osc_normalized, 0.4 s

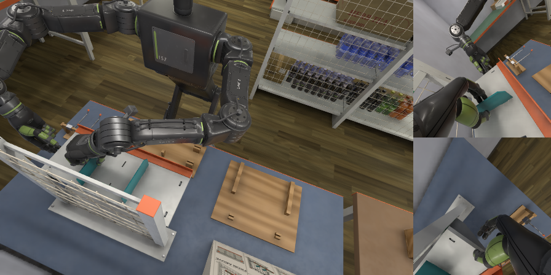R 547 -208 991, 1 92 -39, 4 -39 -92, 30, tips 15 24 124, 23 69 126, 6 69 126, -10 40 66, -22 40 59. L 553 -45 1034, 12 -7 -99, -8 99 -8, 22, tips 15 -29 124, 24 -65 126, 6 -65 125, -10 -39 65, -21 -39 59. Base. Camera 734 313 1632, -55 -11 -83, -36 93 11

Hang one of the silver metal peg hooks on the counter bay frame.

[0.000, 0.000, 0.000, 0.000, 0.000, 0.000, 0.37, 0.000, 0.000, 0.000, 0.000, 0.000, 0.000, 0.000, 0.000, 0.000, 0.000, 0.000, 0.000, 0.000, 0.000, 0.000, -0.001, -0.002, 0.054, 0.000, 0.000, 0.000, 0.55, 0.000, 0.000, 0.000, 0.000, 0.000, 0.000, 0.000, 0.000, 0.000, 0.000, 0.000, 0.000, 0.000, 0.000, 0.000, 0.000, 0.000, 0.000]
